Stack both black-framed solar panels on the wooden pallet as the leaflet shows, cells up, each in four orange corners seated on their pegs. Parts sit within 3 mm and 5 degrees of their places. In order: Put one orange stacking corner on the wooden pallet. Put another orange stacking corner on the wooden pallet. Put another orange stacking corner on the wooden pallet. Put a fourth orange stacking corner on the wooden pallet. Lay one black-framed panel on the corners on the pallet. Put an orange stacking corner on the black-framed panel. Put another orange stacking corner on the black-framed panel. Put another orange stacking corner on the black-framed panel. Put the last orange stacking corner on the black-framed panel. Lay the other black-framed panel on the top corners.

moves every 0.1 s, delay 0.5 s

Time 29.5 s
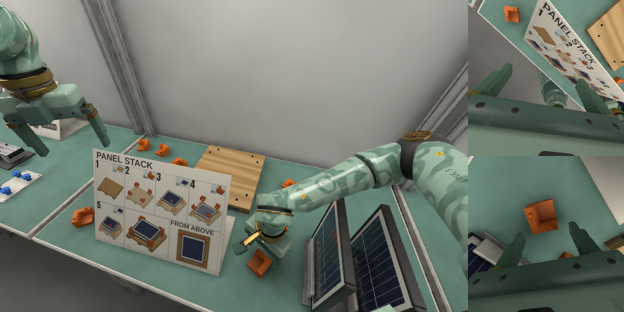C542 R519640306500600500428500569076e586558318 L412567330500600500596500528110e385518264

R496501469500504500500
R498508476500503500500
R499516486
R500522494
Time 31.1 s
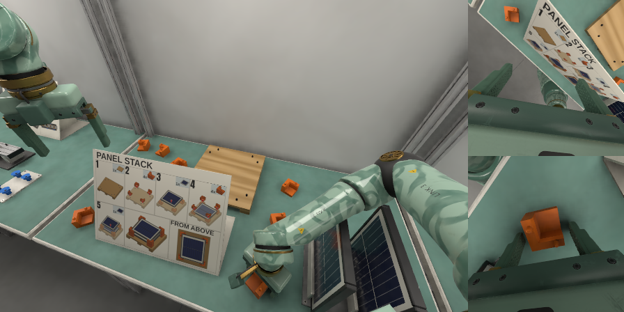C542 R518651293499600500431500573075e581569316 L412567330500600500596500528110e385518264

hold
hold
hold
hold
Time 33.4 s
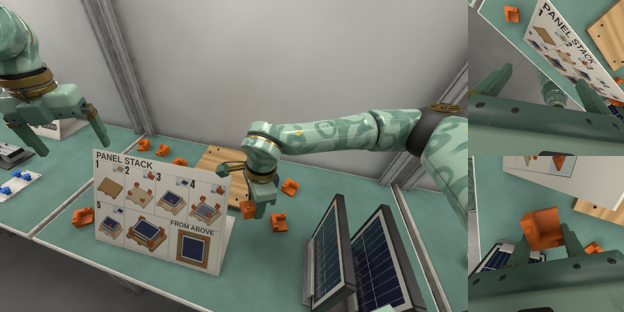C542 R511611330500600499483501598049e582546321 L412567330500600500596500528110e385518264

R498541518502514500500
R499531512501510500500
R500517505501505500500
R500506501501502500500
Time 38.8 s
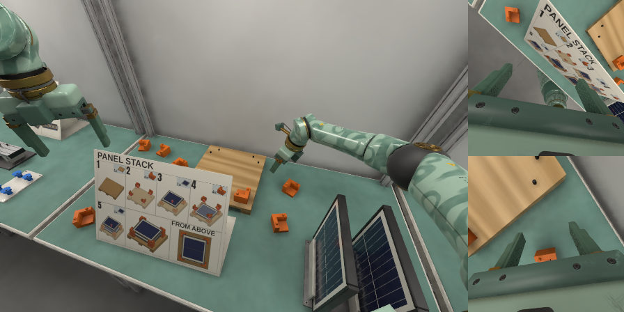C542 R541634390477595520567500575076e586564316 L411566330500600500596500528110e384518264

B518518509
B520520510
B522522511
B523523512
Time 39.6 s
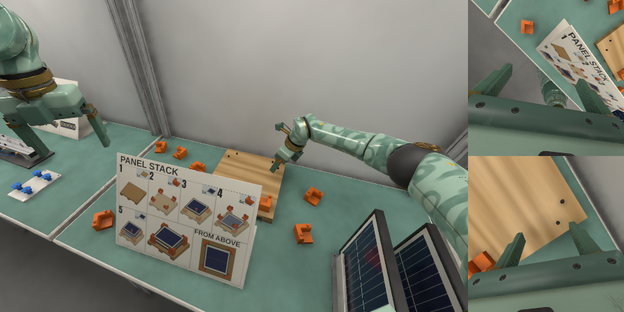C542 R541634390477595520567500575076e586564316 L411566330500600500596500528110e385518264

B527527514
B527527514
B527528514
B527528514
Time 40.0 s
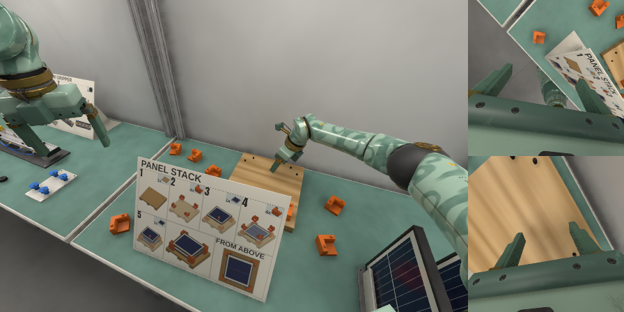C542 R541634390477595520567500575076e584564317 L411566330500600500596500528110e383518264

B527527513
B526526513
B525525513
B524525513
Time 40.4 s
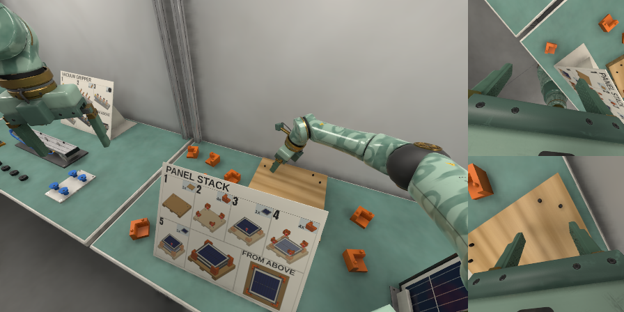C542 R541634390477595520567500575076e584564317 L411567330500600500596500528110e383518264

B524524512
B522522511
B521521511
B519520510
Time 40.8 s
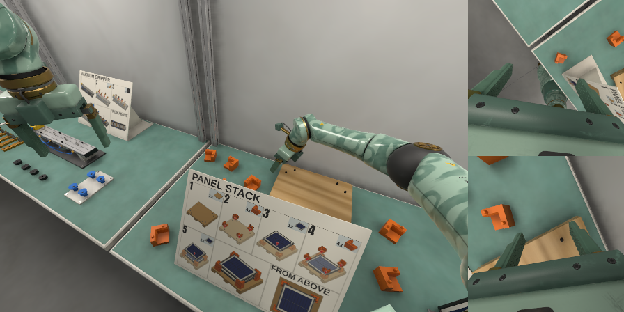C542 R541634390477595520567500575076e585564317 L412567330500600500596500528110e384518264

B518518509
B516516508
B514514507
B512512506
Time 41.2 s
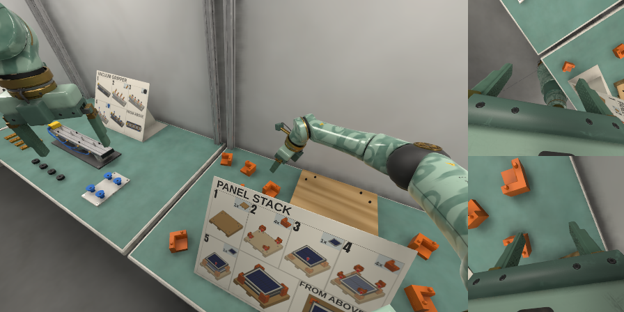C542 R541634390477595520567500575076e585563317 L412567330500600500596500528110e384518264

B510510505
B508508504
B506506503
hold
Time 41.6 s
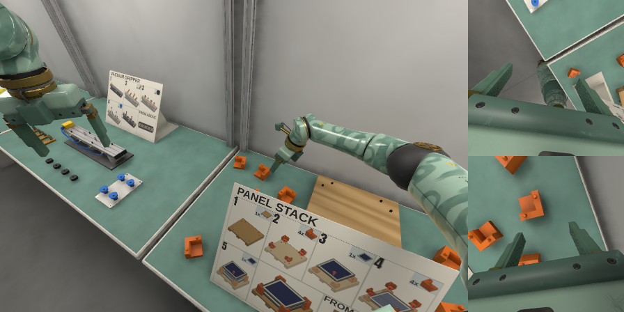C542 R541634390477595520567500575076e586564316 L412567330500600500596500528110e385518264

hold
hold
hold
hold
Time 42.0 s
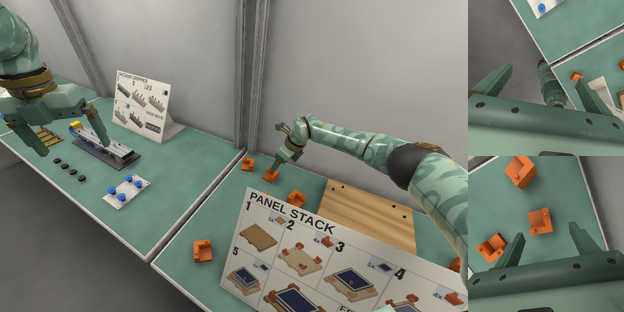C542 R541634390477595520567500575076e586563316 L412567330500600500596500528110e385518264

R496508496
R493516493
R494523493
R496525496
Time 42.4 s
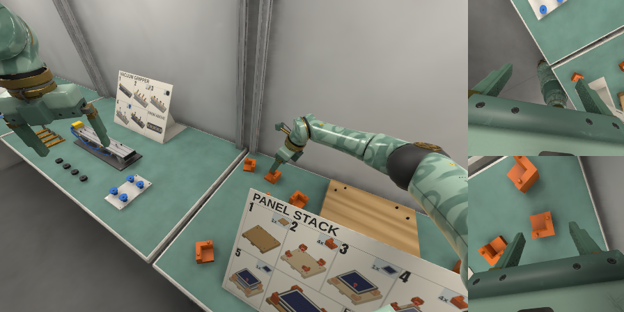C542 R541634390477595520567500575076e586564316 L411566330500600500596500528110e385518264

R499526498
R500524499
R501517499
R500509499
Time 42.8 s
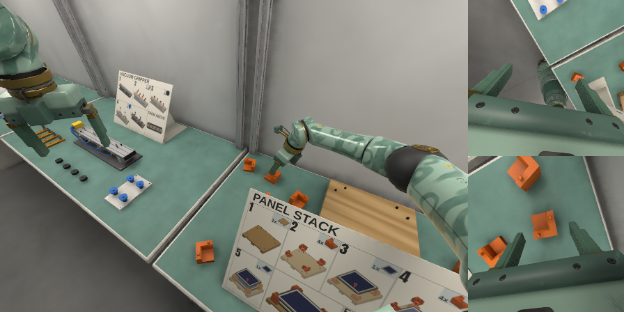C542 R539638388477595520567500575076e585566315 L411567330500600500596500528110e385518264

R500503500
hold
hold
R500499500500500500460
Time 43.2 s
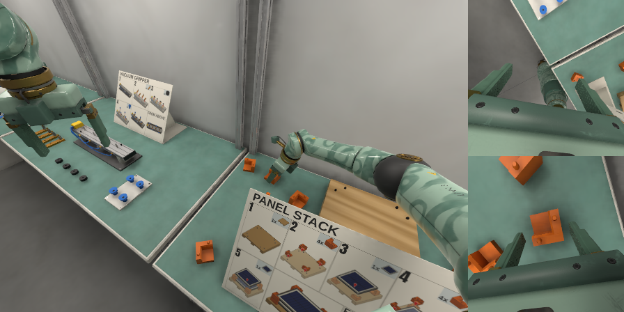C542 R538649387477595520567500575076e581571315 L412567330500600500596500528110e385518264

R500499500500500500460
R500499500500500500460
R500500499501500500490
R500499499501500500490
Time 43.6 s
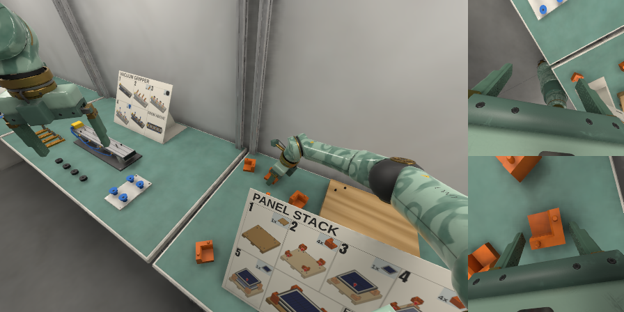C542 R538650388477595520567500574076e581572315 L412567330500600500596500528110e385518264

R500499499500500500490
hold
hold
hold
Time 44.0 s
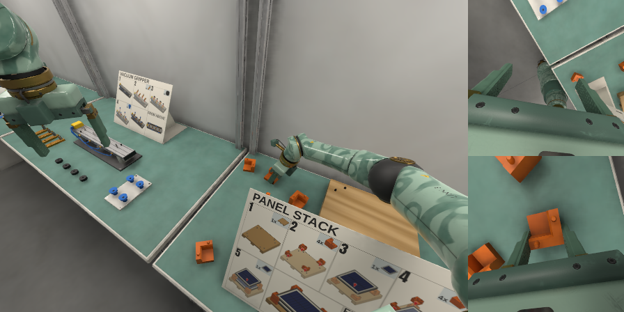C542 R538650388477595520567500574049e581572315 L412567330500600500596500528110e385518264

hold
hold
hold
R501499500
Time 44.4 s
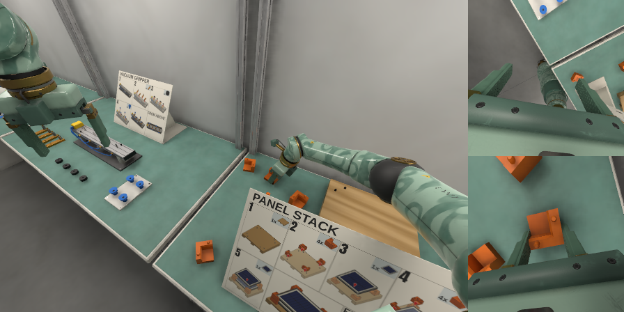C542 R538650388477595521567500574049e581572315 L412567330500600500596500528110e385518264

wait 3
R500486500
R502472499
R511463495
R522466489500499500500
R536477483500498500500
R545490479499497500500
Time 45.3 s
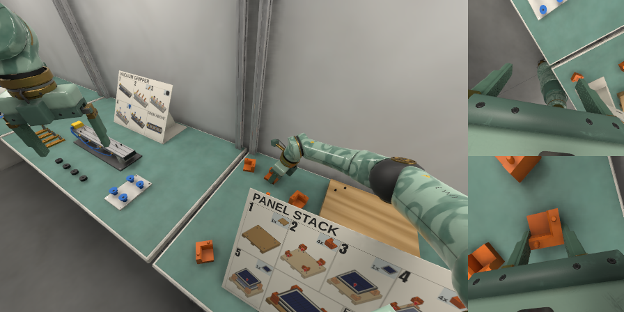C542 R538648388477595521567500574049e582571315 L412567330500600500596500528110e385518264

R550497477499497501500
R550498476499497501500
R551498476499497500500
R551498476500497499500
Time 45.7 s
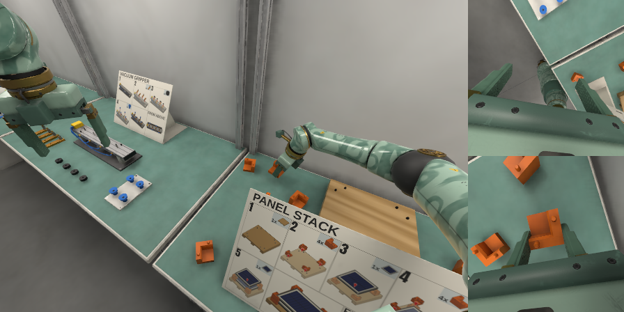C542 R547635384477595521566499575049e596564311 L412567330500600500596500528110e385518264

R550498477500497500500
R550498476499497500500
R550498477499497500500
R550498477500497500500
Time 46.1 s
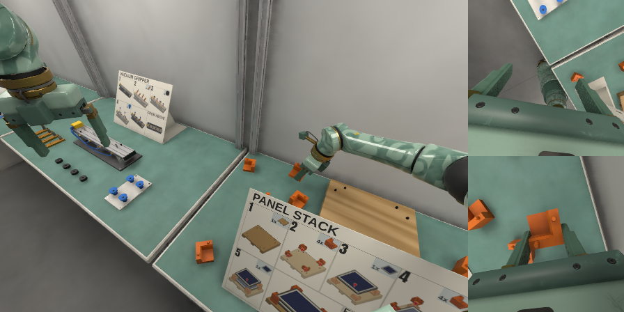C542 R565635376476595520563500578049e611560301 L411567330500600500596500528110e385518264

R550498476500497500500
R550497476500497500500
R550497477499497499500
R550497477499497499500
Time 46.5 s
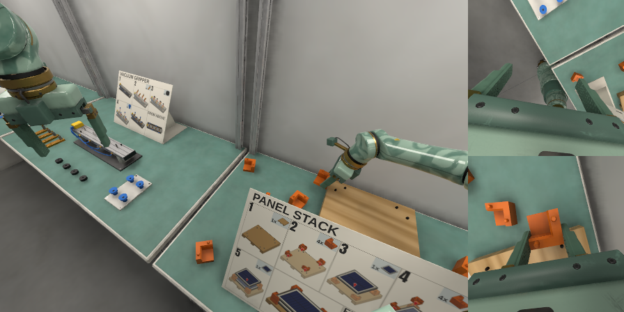C542 R589634366475595518559500581049e621555290 L411567330500600500596500528110e385518264

R549498477
R549498477500498500500
R549498477500497500500
R548498477499497500500
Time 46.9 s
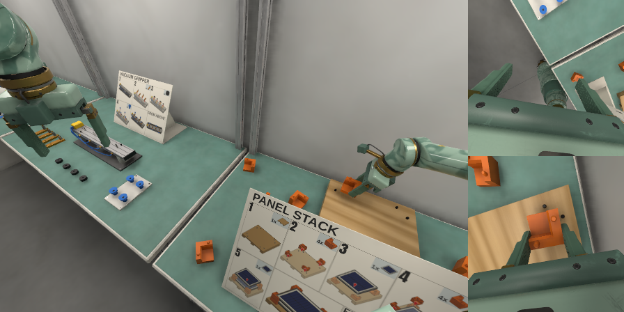C542 R608634357474595518556500583049e628549281 L411567330500600500596500528110e385518264

R540498481499498499500
R529498486500498499500
R515499492
R505499497
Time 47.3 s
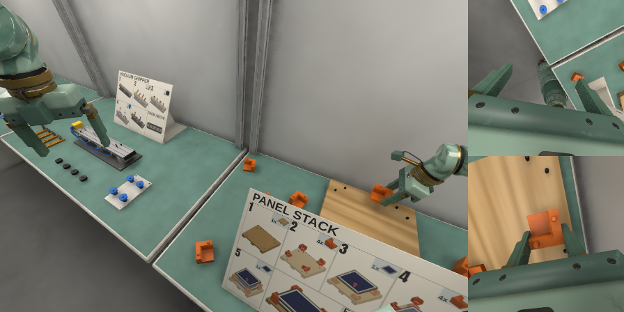C542 R628633348474595517553500585049e630546276 L411567330500600500596500528110e385518264

hold
hold
R497507501
R495515503499501501500
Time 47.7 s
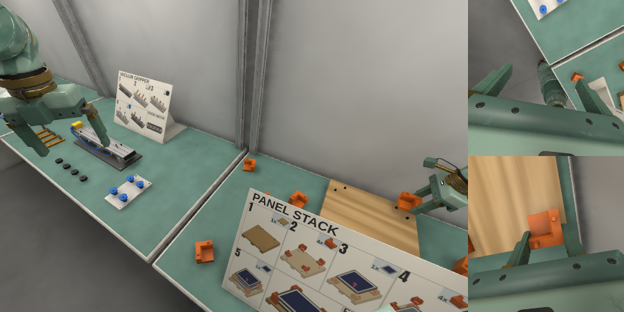C542 R644633341473595516550500586049e631546275 L411566330500600500596500528110e385518264

R495518503
R497515502
R499512500
R499510499
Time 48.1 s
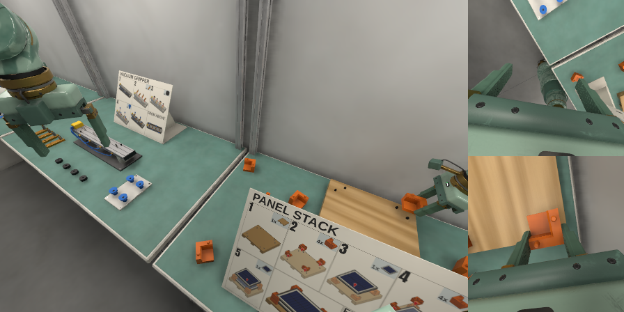C542 R643635342473595515551500586049e630546275 L411566330500600500596500528110e385518264

R500508499
R500508500
hold
hold
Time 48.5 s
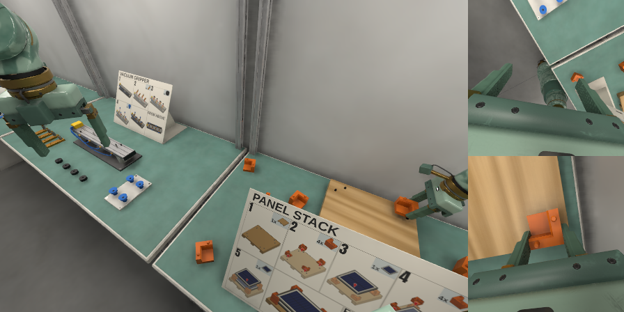C542 R642641343473595515551501586049e629551278 L411566330500600500596500528110e385518264

hold
hold
R499503500499500500527
hold
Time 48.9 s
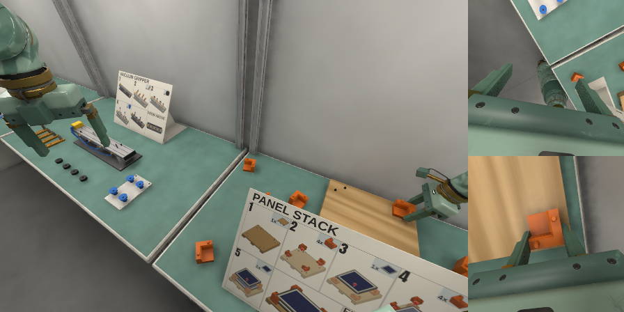C542 R642643343473595516551500586049e628553279 L412567330500600500596500528110e385518264

hold
R500499499
R500490499
R500477499
R491470502501496498500
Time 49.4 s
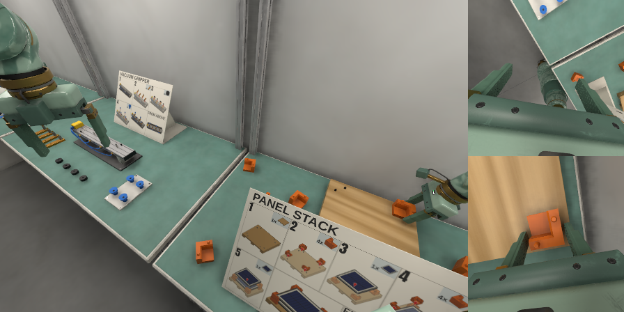C542 R642644343473595515551501586076e628553280 L411567330500600500596500528110e385518264

R476473506501490494500
R461484509501483491500
R452496512501478489500
R448505513501477488500
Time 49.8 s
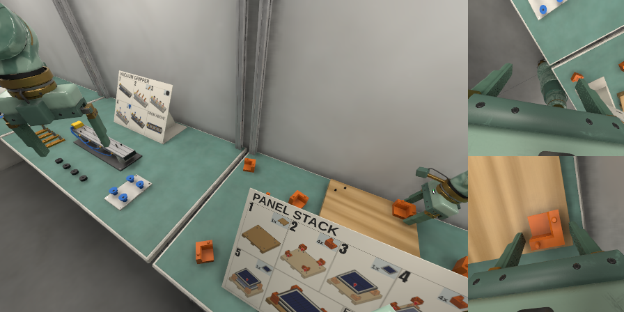C542 R642638342473595515551501586076e629550278 L411566330500600500596500528110e385518264

R448507514501477488500
R447507514501476488500
R448507514501476488500
R447507514501476488500e485515525
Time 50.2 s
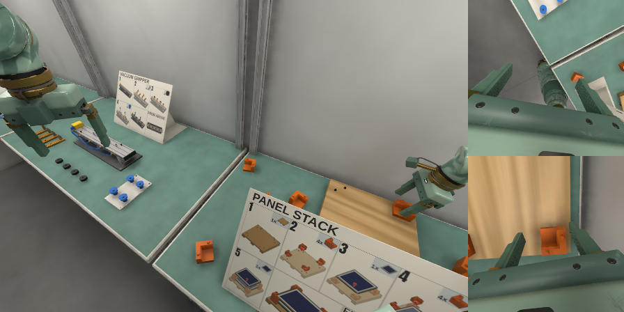C542 R625633346483598511527494596076e631545275 L412567330500600500596500528110e385518264

R448507514501476487500e482515527
R448507514502477487500e478516530
R447508514502477488500
R447506515501476488500
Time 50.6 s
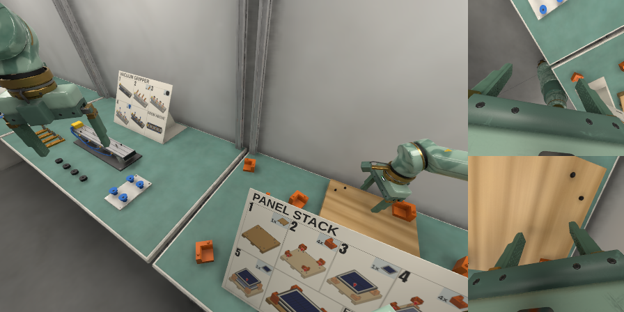C542 R606636351496599510496490599076e627550282 L411566330500600500596500528110e385518264

R447506514501476487500
R453505513501479489500
R463504510501484491500
R477503506501490494500
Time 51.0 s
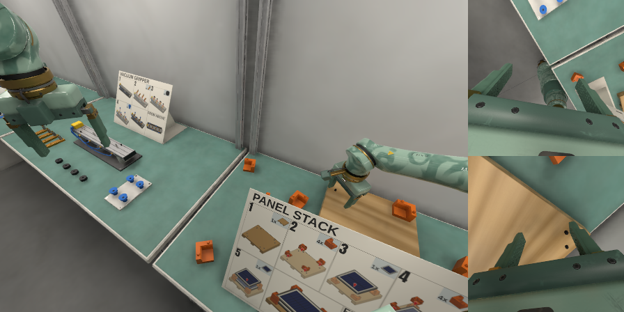C542 R584639357510599514461492592076e618557294 L412567330500600500596500528110e385518264

R489501502501495498500
hold
R501499499500500500500
hold
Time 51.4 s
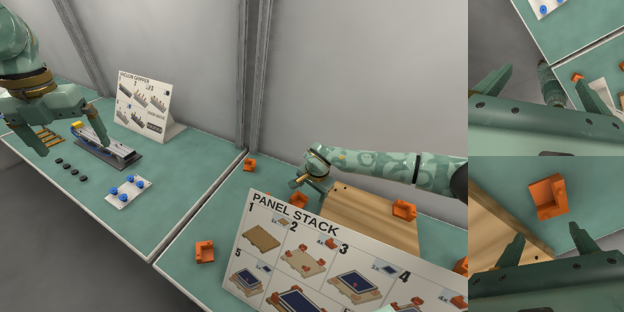C542 R565641362521596520434499575076e605562306 L412567330500600500596500528110e385518264

hold
R498506497
R496514494500501501500
R497521495
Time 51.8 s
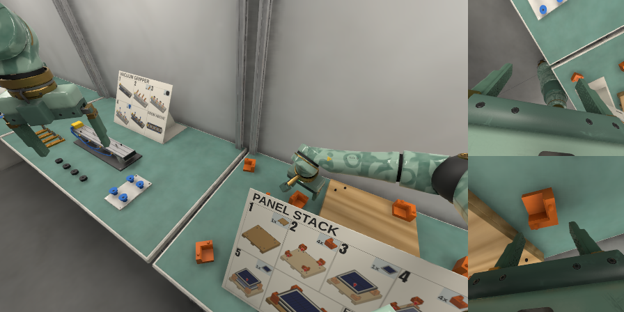C542 R562641362523595521431500572076e602563307 L411567330500600500596500528110e385518264

R499522498
R500517499
R500509499
hold
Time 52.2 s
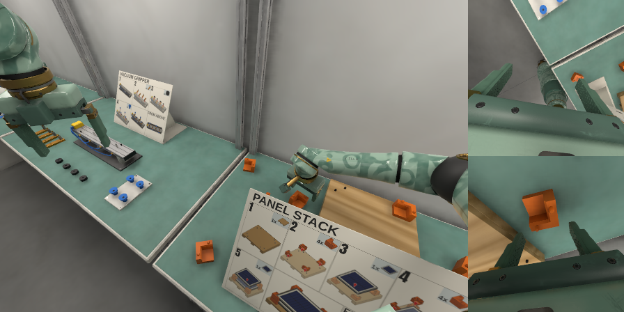C542 R561645361522595521432500573076e602564307 L412567330500600500596500528110e385518264

R500500500
R500500500500500500460
R500500500500500500460
R500499500500500500460
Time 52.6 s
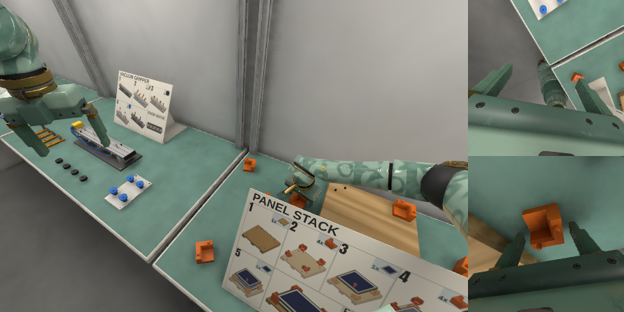C542 R561651361522595521432500573076e600568307 L411567330500600500596500528110e385518264

R500499499500500500490
R500499499500500500490
R500500499500500500490
hold
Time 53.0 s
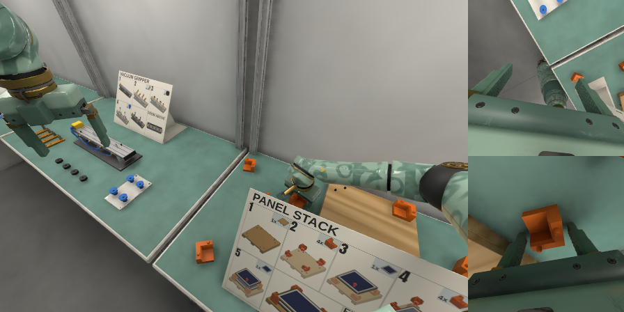C542 R561651361522595521432500573049e600568307 L411567330500600500596500528110e385518264

R500499500
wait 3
R500487500
R501474500
R509465502500498500500
R519464504500496500500
R533474508499494500500
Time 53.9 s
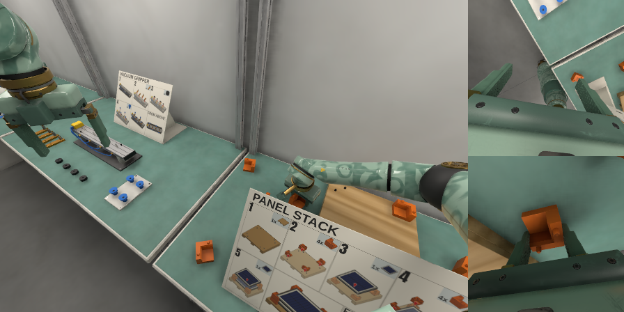C542 R561651361522595521432500573049e600568307 L412567330500600500596500528110e385518264

R544488511499492499500
R549495513500491499500
R549496512501490500500
R549495512500490500500
